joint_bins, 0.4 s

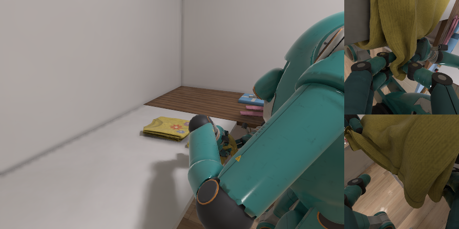R joints 14 61 -74 111 -126 -23 -89, 254 -106 745, 49 83 -27, 73 -55 -41, 99, tips 0 -58 145, 12 57 147, -12 57 147. L joints 33 43 -52 118 -99 56 -35, 265 -12 821, -19 -75 -63, 7 -65 76, 0, tips 0 4 142, 12 -9 147, -12 -9 146. Torso joints 486. Base. Camera 117 694 1229, 44 -82 -37, -88 -48 -1

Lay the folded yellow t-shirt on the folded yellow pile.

131 141 128 148 143 148 140 183 128 134 128 128 124 128 128 124 128 128 128 128 128 128 128 128 0 128 128 128 128 128 128 128 128 128 128 128 128 128
